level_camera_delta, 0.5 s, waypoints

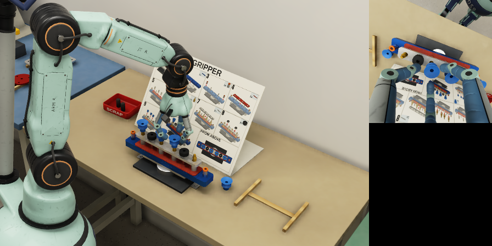R -8 957 1294, -1 100 0, -66 -1 75, 45, tips 0 -31 146, 26 15 146, -27 15 146. Base. Camera 1966, 1 58 82, 100 -2 0

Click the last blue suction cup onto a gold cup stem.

R565489476500540500501t500500500i499500500m501500500 B500500500
